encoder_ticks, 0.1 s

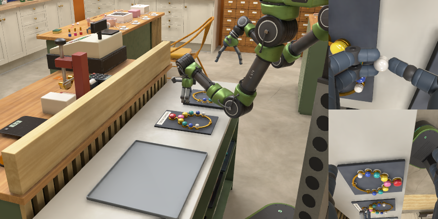R joints 9 42 77 35 -93 153, 700 -231 992, -14 22 -97, -84 -54 0, 126, tips 0 -75 146, 12 74 147, -12 74 147. L joints 5 16 101 30 -96 129, 574 217 878, -4 7 -100, 57 -82 -8, 9, tips 0 14 129, 12 -13 130, -12 -12 131. Torso joints 595. Base. Camera -711 1380 1608, 72 -57 -41, -62 -79 0
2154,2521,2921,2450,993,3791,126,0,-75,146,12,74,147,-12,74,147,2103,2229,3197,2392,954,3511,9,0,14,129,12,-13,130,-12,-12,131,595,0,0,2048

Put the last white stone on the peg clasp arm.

2154,2521,2920,2450,993,3791,126,0,-75,146,12,74,147,-12,74,147,2031,2270,3136,2413,947,3460,0,0,11,127,12,-11,129,-12,-10,129,595,0,0,2048
